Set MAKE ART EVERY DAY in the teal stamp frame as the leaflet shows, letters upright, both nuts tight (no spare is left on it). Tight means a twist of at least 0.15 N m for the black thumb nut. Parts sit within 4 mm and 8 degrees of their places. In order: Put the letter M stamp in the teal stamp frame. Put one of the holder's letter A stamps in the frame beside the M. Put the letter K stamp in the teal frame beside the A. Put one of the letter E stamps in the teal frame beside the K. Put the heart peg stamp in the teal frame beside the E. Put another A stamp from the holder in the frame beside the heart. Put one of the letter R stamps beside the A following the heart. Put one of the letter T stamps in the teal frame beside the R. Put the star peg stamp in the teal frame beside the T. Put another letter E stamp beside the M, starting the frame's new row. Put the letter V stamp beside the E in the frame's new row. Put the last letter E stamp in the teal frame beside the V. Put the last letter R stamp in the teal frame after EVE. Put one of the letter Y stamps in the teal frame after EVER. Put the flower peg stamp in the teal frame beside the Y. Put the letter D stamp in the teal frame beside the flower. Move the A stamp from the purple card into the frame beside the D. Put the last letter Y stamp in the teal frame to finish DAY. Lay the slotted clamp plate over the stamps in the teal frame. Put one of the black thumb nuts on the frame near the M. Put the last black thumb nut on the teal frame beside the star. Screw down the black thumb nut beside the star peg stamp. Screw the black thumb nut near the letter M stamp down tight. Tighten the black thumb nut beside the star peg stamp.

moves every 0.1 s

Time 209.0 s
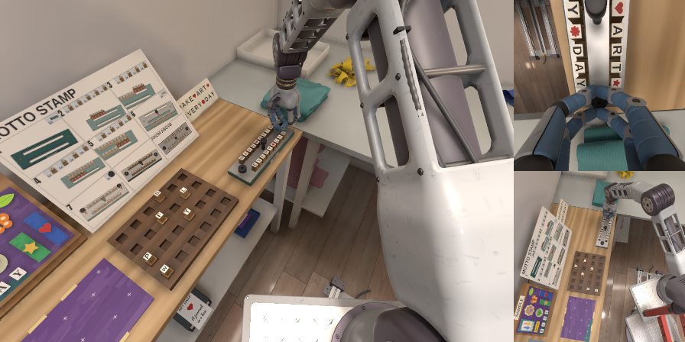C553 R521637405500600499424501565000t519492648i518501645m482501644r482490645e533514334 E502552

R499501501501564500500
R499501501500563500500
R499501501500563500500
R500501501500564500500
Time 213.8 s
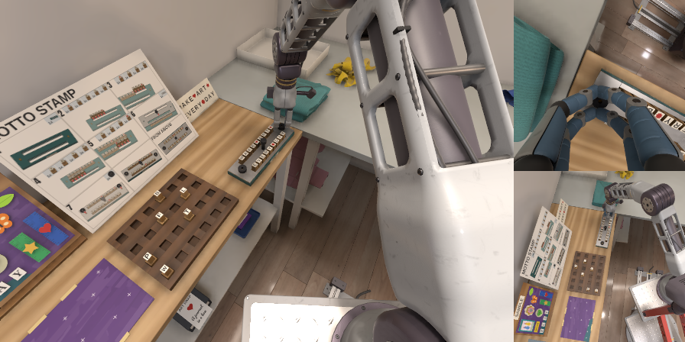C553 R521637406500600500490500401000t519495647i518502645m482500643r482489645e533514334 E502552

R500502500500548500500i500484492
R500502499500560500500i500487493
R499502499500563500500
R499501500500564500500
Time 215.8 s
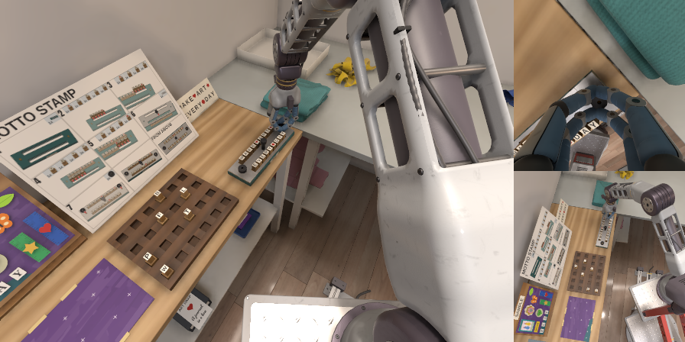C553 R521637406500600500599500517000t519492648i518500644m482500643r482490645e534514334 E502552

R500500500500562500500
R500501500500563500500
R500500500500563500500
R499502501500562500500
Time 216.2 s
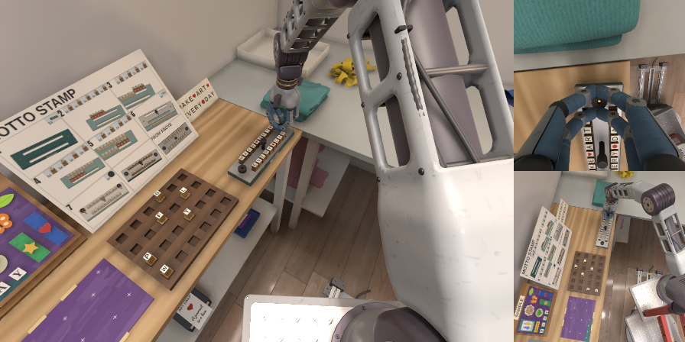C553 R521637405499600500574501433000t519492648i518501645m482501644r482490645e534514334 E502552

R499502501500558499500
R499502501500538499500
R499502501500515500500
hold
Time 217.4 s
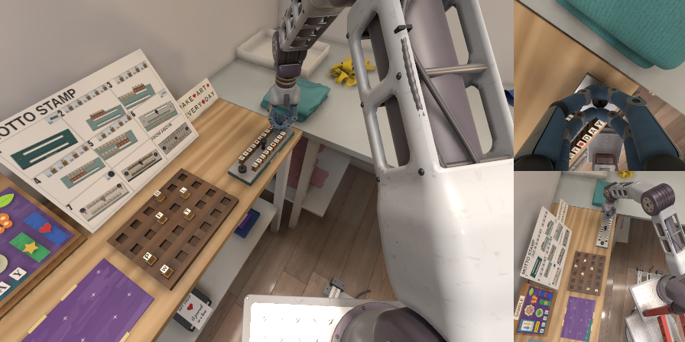C553 R521636406500600500599500517000t519492648i518501645m482500643r482489645e533513334 E502552

R501500500500438500500m500490495
R501500500500437500500
R500501500500437500500
R500500500500438500500
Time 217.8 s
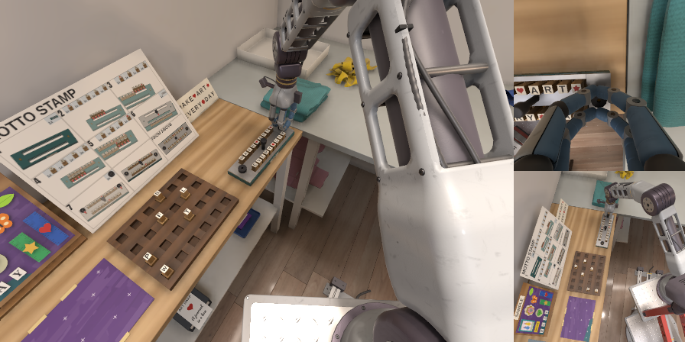C553 R521636406500600500548500588000t519492648i518501645m482500644r482489645e533513334 E502552

R500501500500438500500
R500500500500438500500
R500500500499438500500
R500500500500438500500
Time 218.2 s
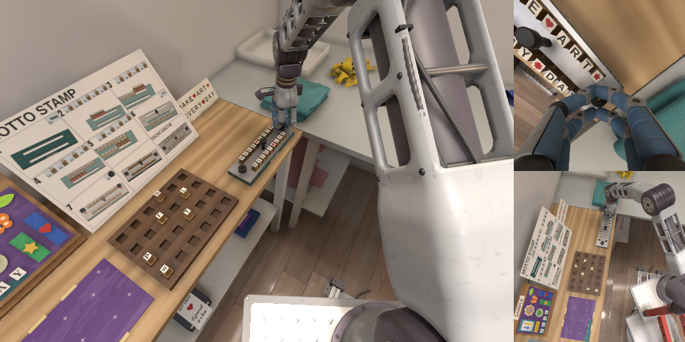C553 R521636406500600500461500592000t519492648i518501645m482500644r482489645e534513334 E502552

R500501500500437500500
R500500500500437500500
R499500500500438500500
R499500500500438500500
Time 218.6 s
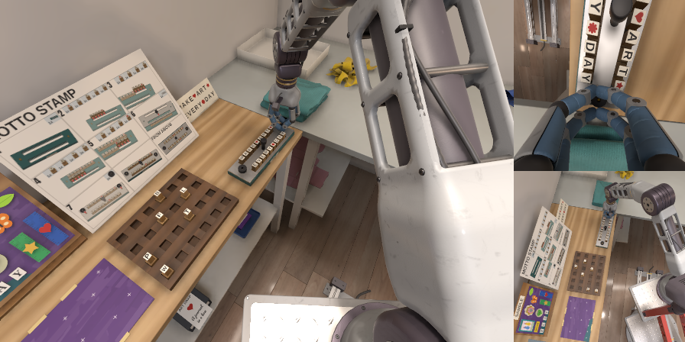C553 R521636405500600500404500527000t519492648i518501645m482500644r482489645e534513334 E502552

R500500500500438500500
R501500500500438500500
R501500500500438500500i500485493
R500501500500437500500i500486493
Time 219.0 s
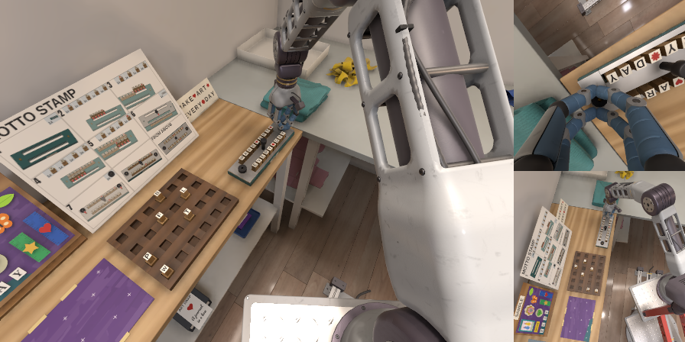C553 R521636405500600500419500441000t519492648i518501645m482500644r482489645e534513334 E502552

R500501500500437500500
R500500500500438500500
R500500501500442500500
R500503501500463500500
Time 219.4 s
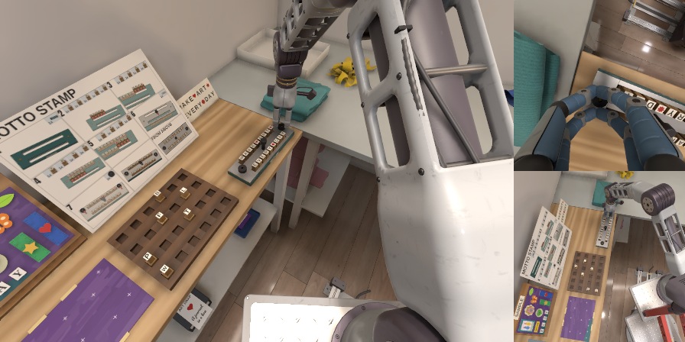C553 R521637406500600500490500401000t519492648i518501645m482500644r482489645e534514334 E502552

R500505500500489500500
R500504500500522500500
R500502500500547500500
R500502499500559500500i500487494
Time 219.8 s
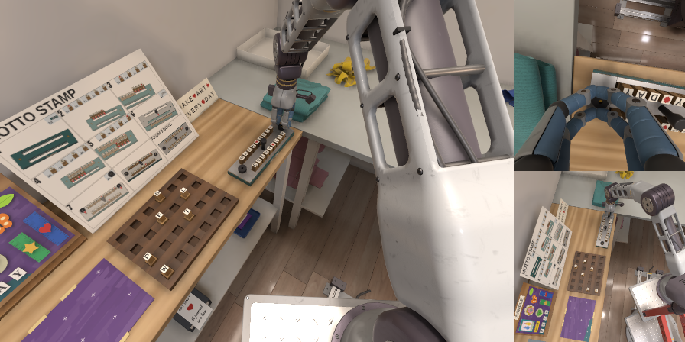C553 R521637406500600500454500411000t519492648i518501644m482500644r482489645e534514334 E502552

R500501499500562500500
R499501500500562500500
R499501500500562500500
R499501500500562500500
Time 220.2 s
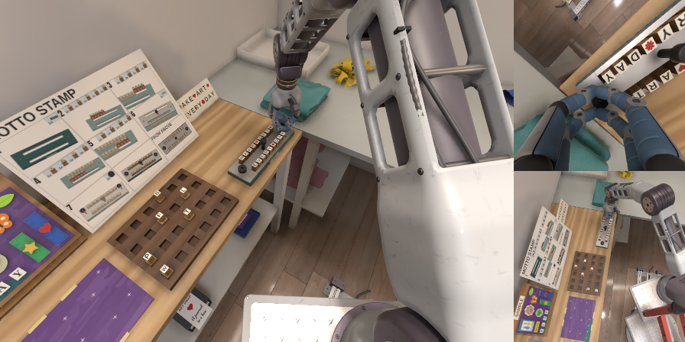C553 R521637405500600500402500479000t519492648i518501644m482500644r482489645e534514334 E502552

R499500500500562500500
R499501500500562500500
R499501500500562500500
R499501501500562500500
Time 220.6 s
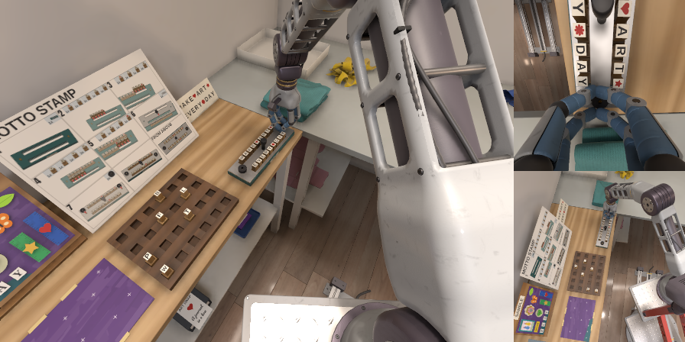C553 R521637405500600500421500562000t519492648i518501644m482500644r482489645e534514334 E502552

R499501501500562500500
R499501501501562500500
R499501501501562500500
R499501501500562500500
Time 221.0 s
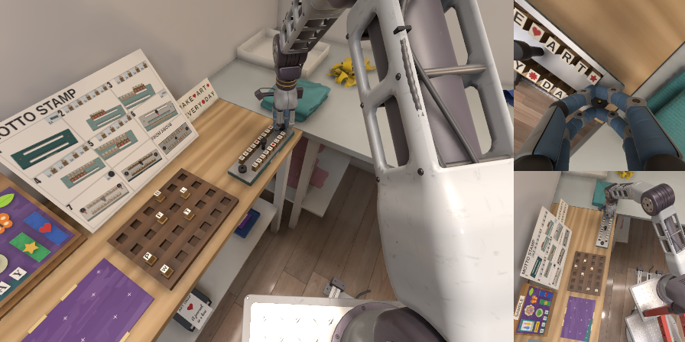C553 R521638405500600500497500600000t519492648i518501644m482500643r482489645e533514334 E502552

R499501501500562500500
R499501501500562500500
R499501501500562500500
R500501501500562500500
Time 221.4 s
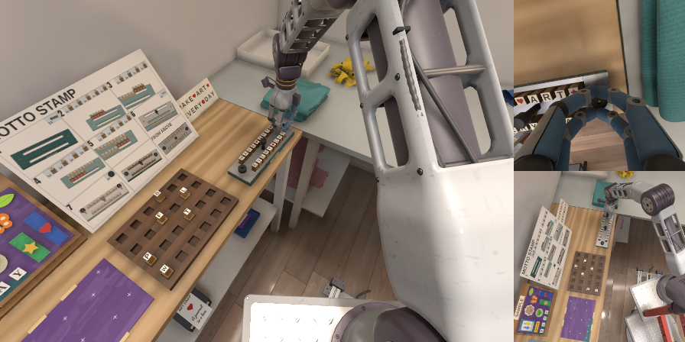C553 R521637406500600499575501566000t519492648i518501644m482501644r482490645e533514334 E502552

R500501501500559500500
R500501500501538500500
R500501500501515500500
hold
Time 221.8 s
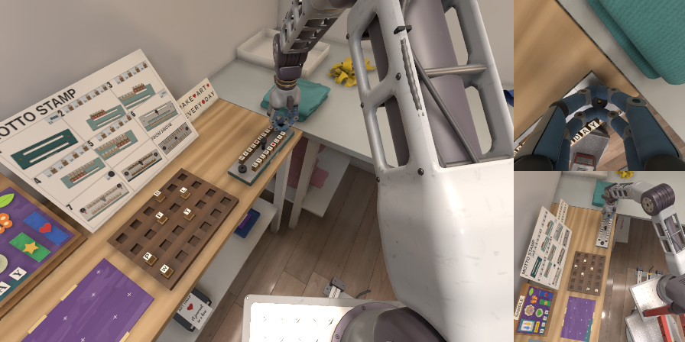C553 R521637406500600500596500527000t519492648i518501645m482501644r482490645e534514334 E502552

R500501501500501500500
hold
R500499500
R500490500
R500480500500500500500
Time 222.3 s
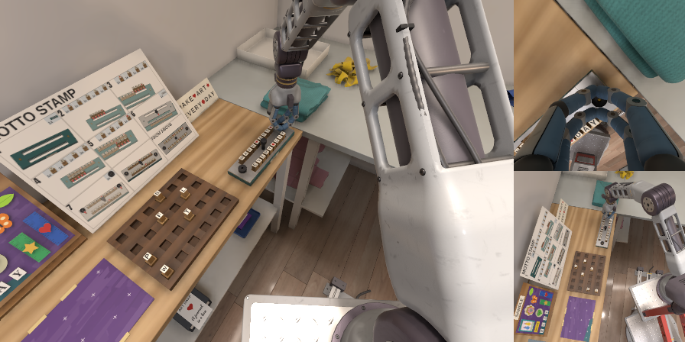C553 R521635406500600500596500527000t519492648i518501645m482501644r482490645e534513333 E502552

R499474499500496500500
R497476497500490500500
R494484493500478500500
R491494488499466500500
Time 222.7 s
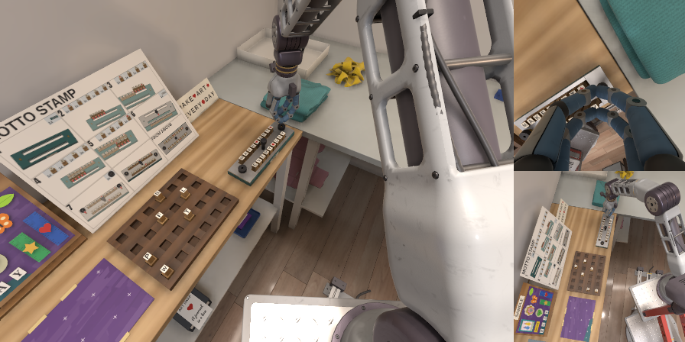C553 R519627404500600500588500548000t519492648i518501645m482501644r482490645e534507329 E502552

R489499484499456500500
R489500482500450500500
R489500481500448500500
R488500481500447500500
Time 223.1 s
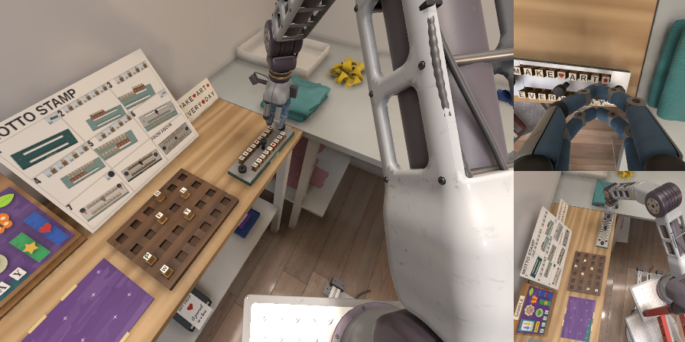C553 R515627396500600500535500594000t519492648i518501645m482501644r482490645e531503326 E502552

R487500482500447500500
R488500483500447500500
R488501483500447500500
R489501482500447500500
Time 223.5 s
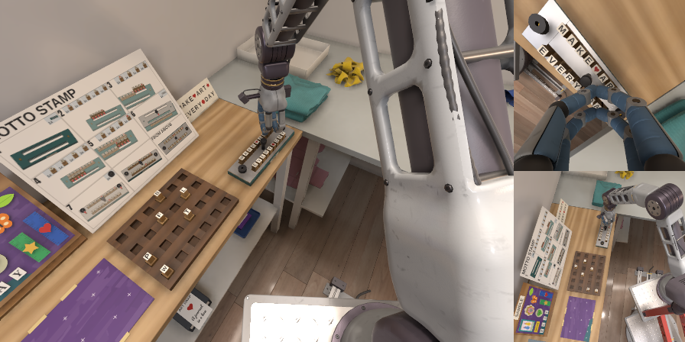C553 R509627389500600500460500592000t519492648i518501645m482501644r482490645e528500322 E502552

R489500481499448500500
R489500482499448500500
R489499482500447500500
R489499482500447500500
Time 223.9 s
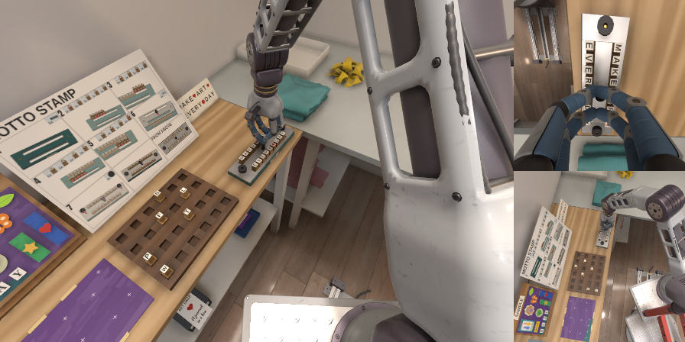C553 R505627381500600500408500539000t519492648i518501645m482501644r482490645e526497318 E502552

R487499482500447500500
R487499482500447500500
R487499482500447500500
R487499483499447500500
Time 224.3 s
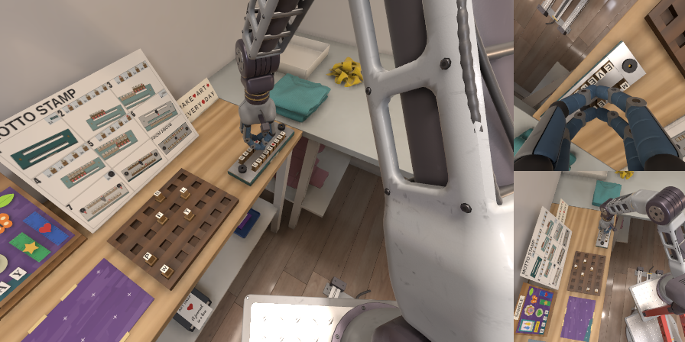C553 R500626373500600500407500464000t519492648i518501645m482501644r482490645e523494314 E502552

R487500482499447500500
R487500481500447500500
R488501481500447500500
R488501481500448500500
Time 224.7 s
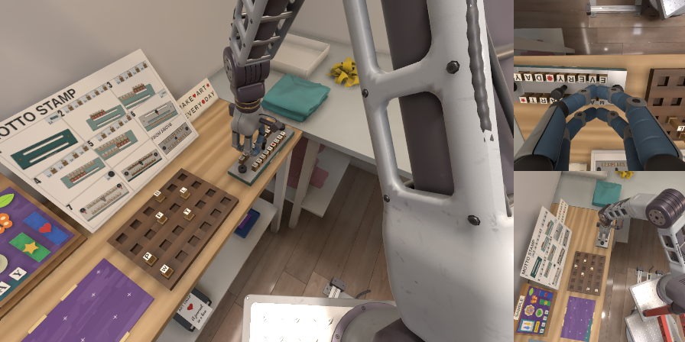C553 R495626365500600500458500409000t519492648i518501645m482501644r482490645e520492310 E502552

R489501482500450500500
R490501483500453500500
R492507488500462500500
R494514492500473500500
